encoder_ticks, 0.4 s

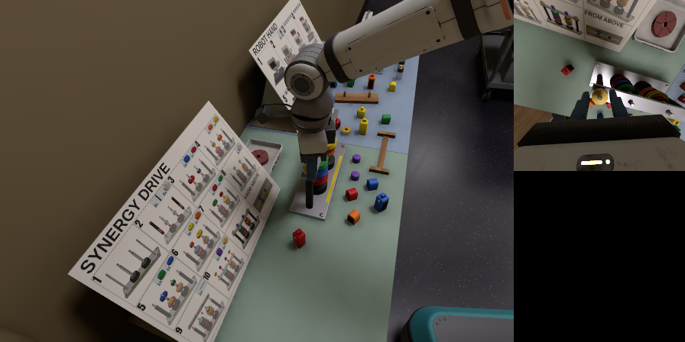R joints 24 36 86 0 58 -29, 608 -239 156, 0 0 -100, 8 -100 0, 37. Torso joints 471. Camera 621 206 638, 15 -66 -73, -99 -9 -12
2317,2455,3032,2050,2704,1722,37,471

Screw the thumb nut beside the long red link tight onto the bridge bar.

2315,2456,3029,2046,2708,1114,37,471
